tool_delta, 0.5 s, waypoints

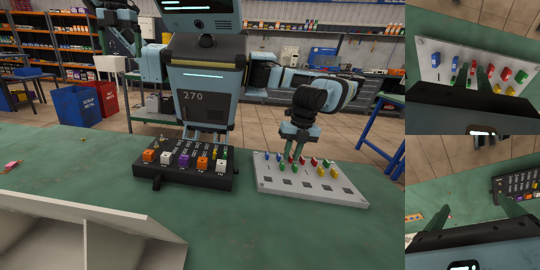R -272 36 673, 0 100 0, 99 0 -17, 110. L 329 330 537, 0 100 0, 99 0 -17, 21. Base. Camera 371, 2 44 90, 100 -6 0

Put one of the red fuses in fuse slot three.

R500500500 L500500506500500500479 B500500500
